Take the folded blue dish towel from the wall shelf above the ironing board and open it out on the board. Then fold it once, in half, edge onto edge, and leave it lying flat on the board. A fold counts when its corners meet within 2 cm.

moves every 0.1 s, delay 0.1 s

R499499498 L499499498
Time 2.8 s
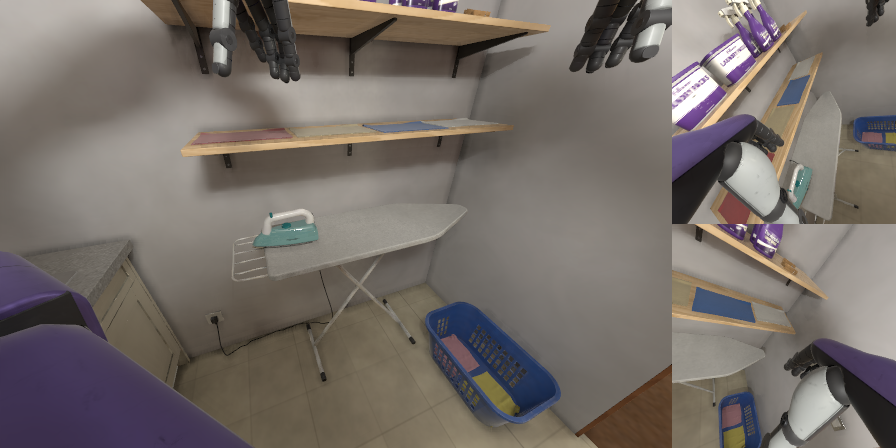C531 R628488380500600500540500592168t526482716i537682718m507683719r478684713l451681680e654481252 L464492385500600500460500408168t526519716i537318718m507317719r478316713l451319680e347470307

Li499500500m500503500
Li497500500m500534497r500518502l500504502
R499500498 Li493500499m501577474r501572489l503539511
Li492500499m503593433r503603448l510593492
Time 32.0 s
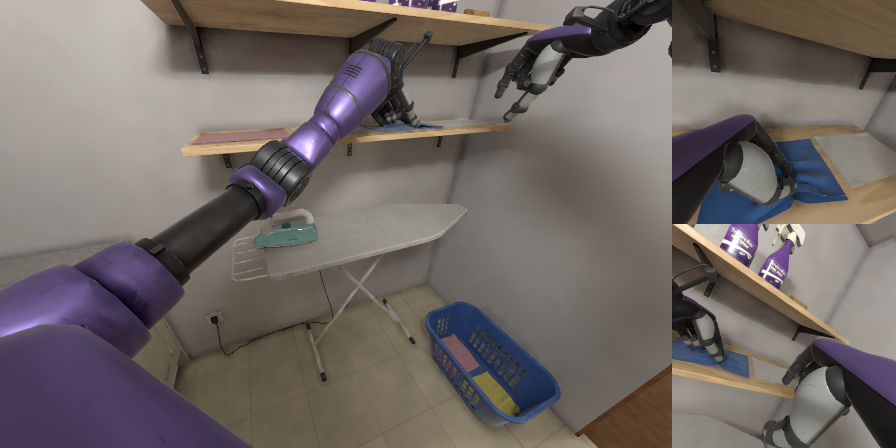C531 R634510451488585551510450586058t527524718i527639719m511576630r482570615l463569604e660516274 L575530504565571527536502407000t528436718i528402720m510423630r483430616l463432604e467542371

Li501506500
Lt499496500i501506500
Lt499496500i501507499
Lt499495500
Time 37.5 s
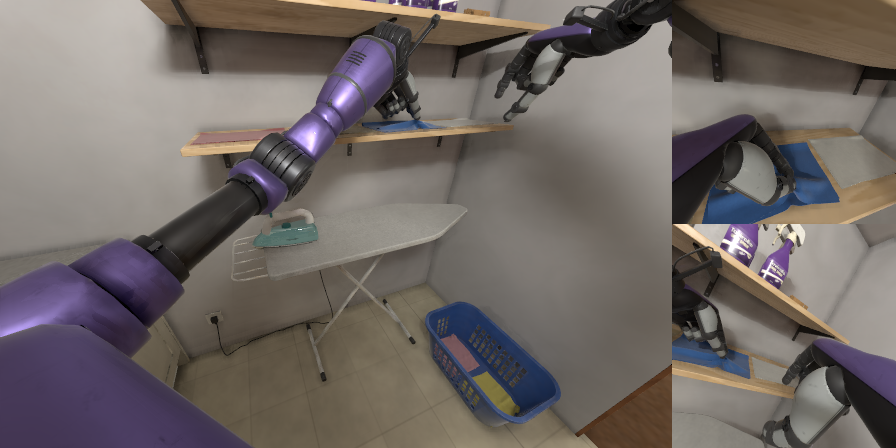C531 R634510451488585551510450586058t527524718i527639719m511576630r482570615l463569604e660516274 L576522499565571528537503407000t525435717i531413719m511424621r483429607l463430597e469538370

L501495492i500495501m500500499l500500499
L502493489
L503491487t500495499i499494501r499499499
L503490486i499494500
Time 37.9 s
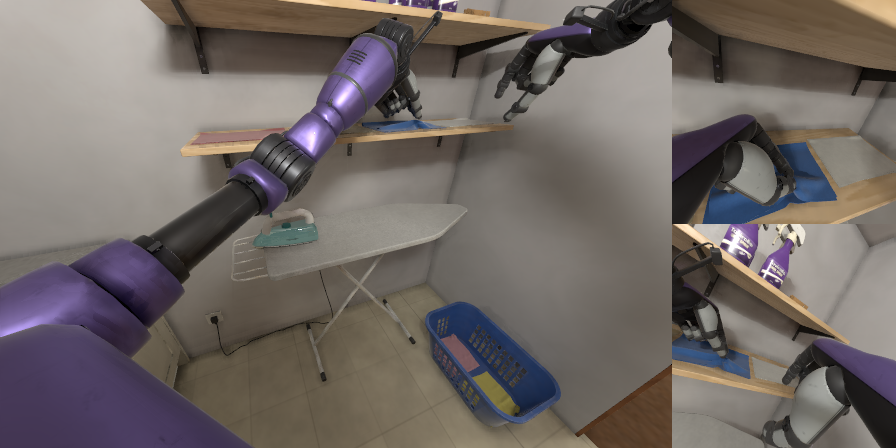C531 R634510451488585551510450586058t527524718i527639719m511576630r482570615l463569604e660516274 L577521497565571528537503407000t525435717i531413719m511424620r483429606l462430596e469538370

L503491487
L503493490i500497500
L501496493t501496498i501501499
L500498496t502486495i503514495
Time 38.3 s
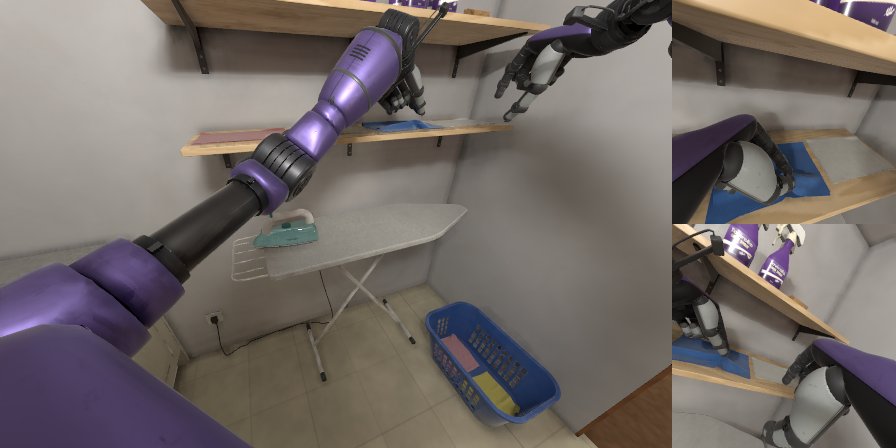C531 R634510451488585551510450586058t527524718i527639719m511576630r482570615l463569604e660516274 L579517493565571528537503407000t525431717i530407719m511424620r482428606l462430596e469538369

Lt503476491i504524490m500499497r500499498l501499498
Lt502480492i503520492m500500495r500499495l501499496
Lt499510501i497492502m500501505r501501504l501501504
Lt499517501i497483502m500501513r501502512l500503510
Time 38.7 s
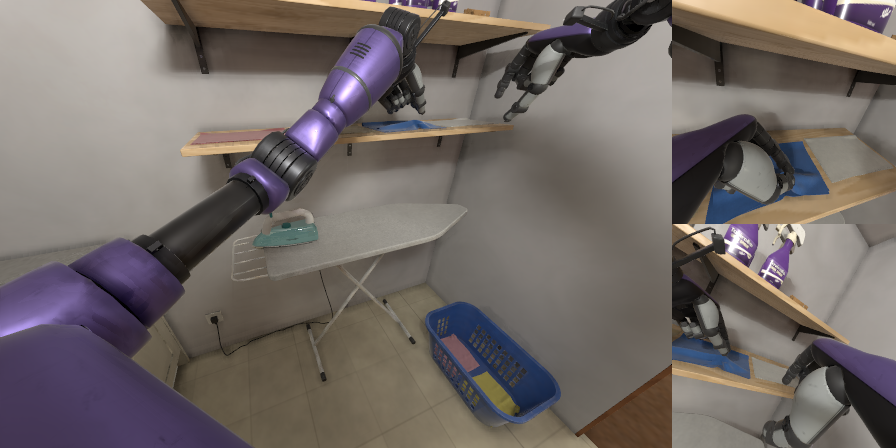C531 R634510451488585551510450586058t527524718i527639719m511576630r482570615l463569604e660516274 L579517492565571528537503407000t527428715i534409719m511423617r482427604l462429594e470537369

Lt499525501i497474502m500500511l500502510
L498499499t500526501i496472501m500499507r500501505l500501504
L498499501t500525501i496474500r499500501l501500501
L498499501t500524500i497475499
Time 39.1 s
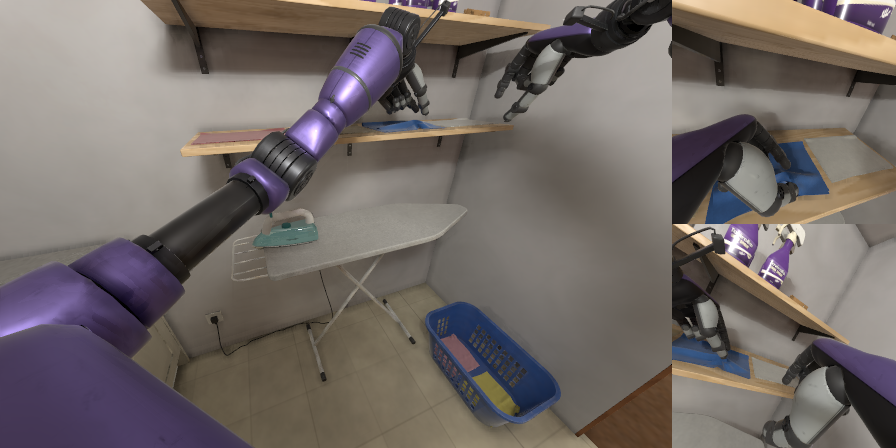C531 R634510451488585551510450586058t527524718i527639719m511576630r482570615l463569604e660516274 L579517493565571528537503407022t525453717i530384721m511424629r483430615l462432604e470537369

L498499501501500500500t500516500i499483499r499500501
L497499501i500492499
L497499501501500500500t501501501i500499500
L498499501i500501500
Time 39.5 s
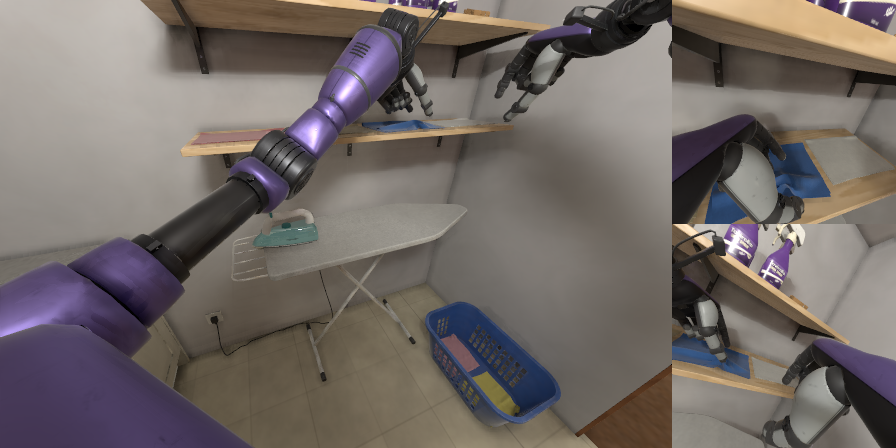C531 R634510451488585551510450586058t527524718i527639719m511576630r482570615l463569604e660516274 L579517494565571528536503407058t525476717i527359720m511424630r482430615l463432604e470537369

L498499501i500501500
L498498500501500500500t500499500i500501500
L498498500i500501500
L497499501i500501500
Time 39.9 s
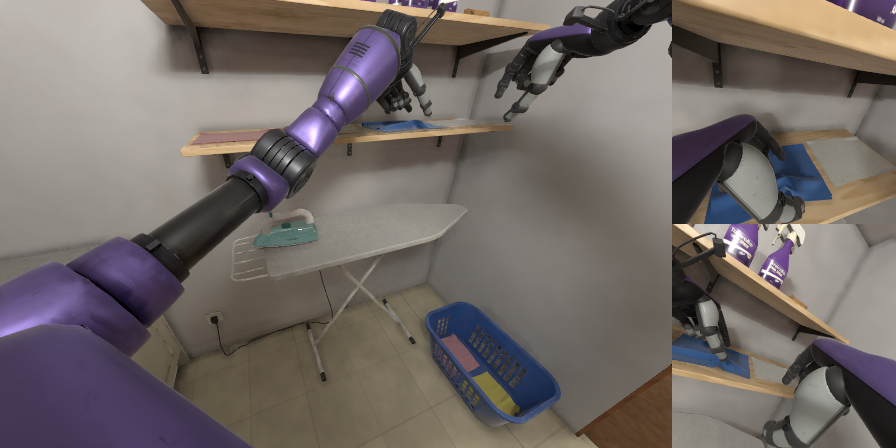C531 R634510451488585551510450586058t527524718i527639719m511576630r482570615l463569604e660516274 L578517496565571528536504407057t526475718i527360720m511424630r482430616l463432604e470536369

L497499501501500500500
L497499501
L498499501t500499500i499502499
L498499501
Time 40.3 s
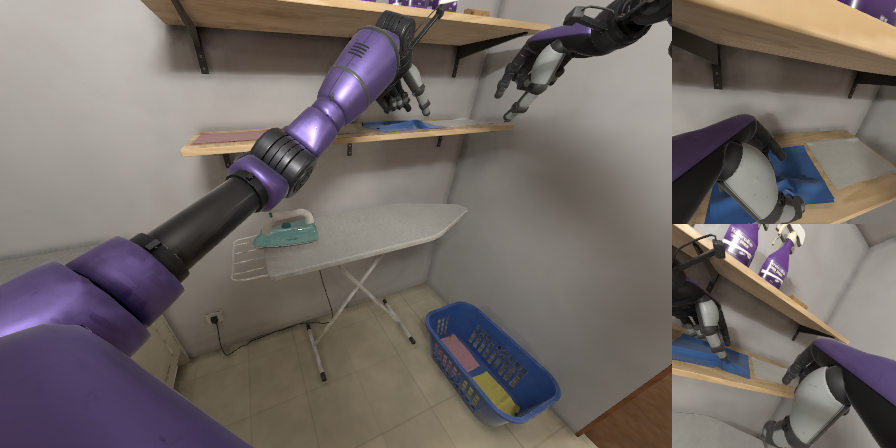C531 R634510451488585551510450586058t527524718i527639719m511576630r482570615l463569604e660516274 L577517497564571528536505407056t526475718i527361720m511424630r482430616l463432604e470535369

L498498500501499500500i500501500
L497498500502499500500
L497499500
L497500501
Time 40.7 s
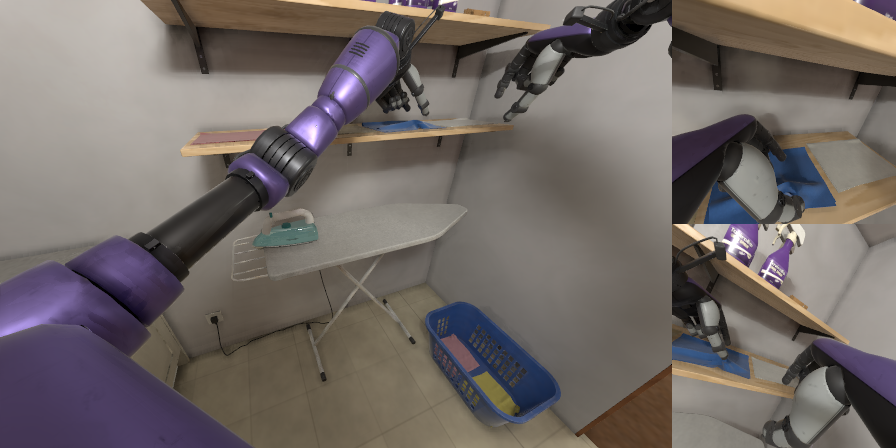C531 R634510451488585551510450586058t527524718i527639719m511576630r482570615l463569604e660516274 L577517499564571530536506407054t526474718i526363720m511424630r482430616l463432604e470535369

L498499501
L498500500
L497502500501500500500
L497505502
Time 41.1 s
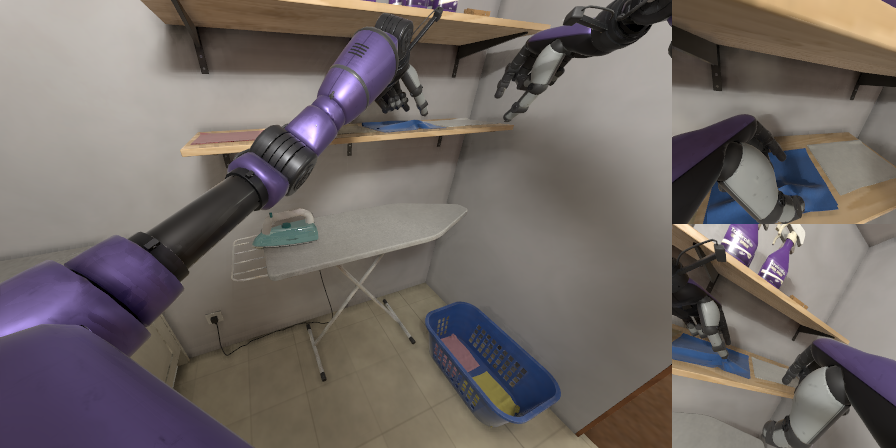C531 R634510451488585551510450586058t527524718i527639719m511576630r482570615l463569604e660516274 L576517501564571529536506407054t526474718i526363720m511424630r482430616l463432604e470534368

L497508504
L497509503
L496508501
L497505500
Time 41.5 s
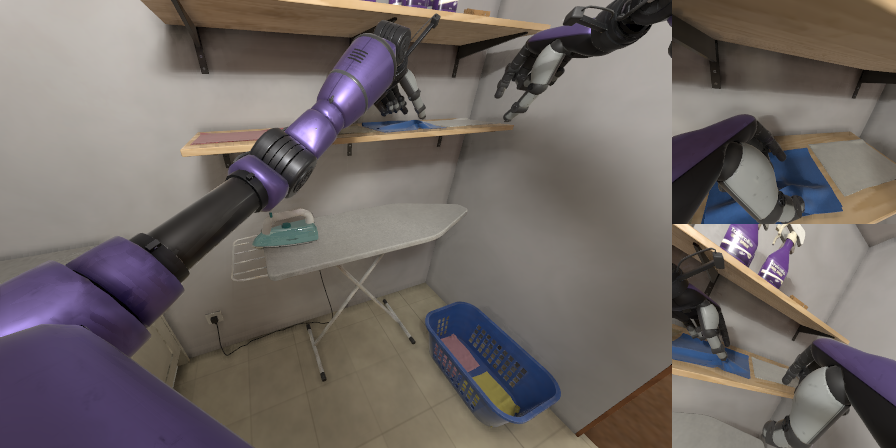C531 R634511451488585551510450586058t527524718i527639719m511576630r482570615l463569604e660516274 L576521503564571530536507407054t526474718i526363720m511424630r482430616l463432604e469536369

hold
hold
hold
hold
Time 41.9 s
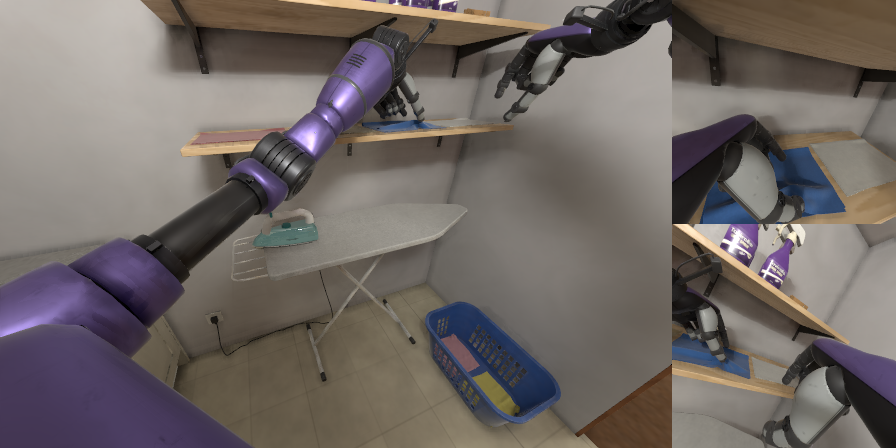C531 R634510451488585551510450586058t527524718i527639719m511576630r482570615l463569604e660516274 L575522504564571530536507407054t526474718i526363720m511424630r482430616l463432604e469538369

L498504497
L499510498
L500514500
L499514501
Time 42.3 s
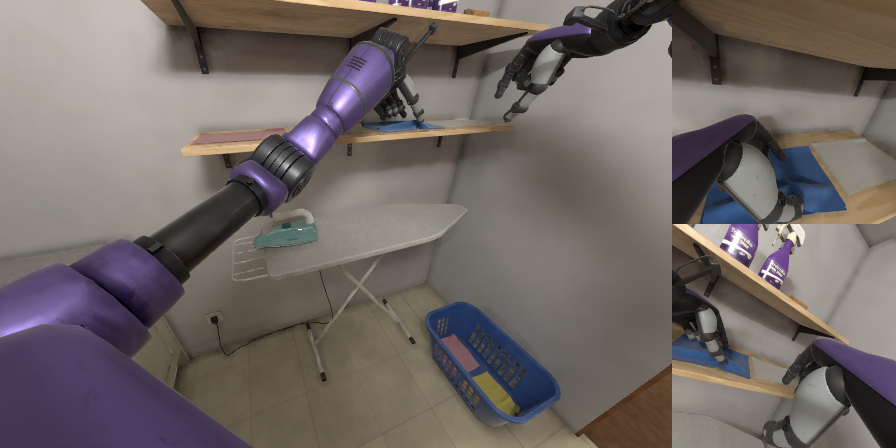C531 R634510451488585551510450586058t527524718i527639719m511576630r482570615l463569604e660516274 L575524504564571530536507407054t526474718i526363720m511424630r482430616l463432604e469540370

L498511501
L497506500
L498503497
L501502493e509492494
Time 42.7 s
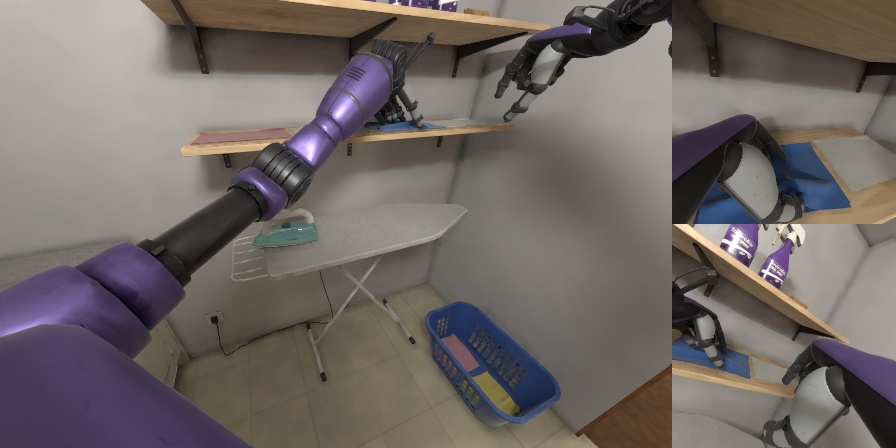C531 R634510451488585551510450586058t527524718i527639719m511576630r482570615l463569604e660516274 L575529505564570530536507407054t527474718i526363720m511424630r482430616l463432604e468543371

L503502491e508493495
L503501489t497502500
L503501489t496503500
L503501491t496504500
